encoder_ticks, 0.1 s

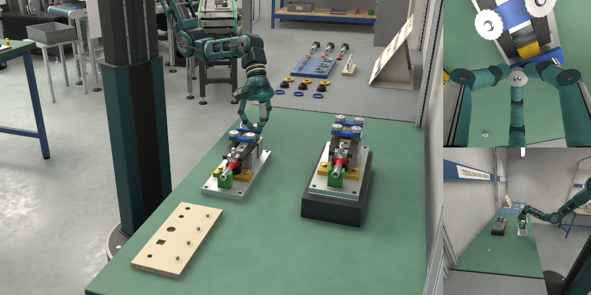R joints 0 26 79 -19 -69 -150, 583 -34 127, 0 1 -100, -88 48 1, 21, tips 0 -19 151, 16 9 151, -17 10 152. Torso joints 836. Base. Camera 1481 -1061 699, -65 63 -43, 70 71 -2
2051,2339,2941,1835,1263,338,21,0,-19,151,16,9,151,-17,10,152,836,0,0,2048

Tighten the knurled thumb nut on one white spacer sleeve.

2019,2387,2864,1669,1150,650,6,0,-10,146,2,1,143,-1,1,143,836,0,0,2048
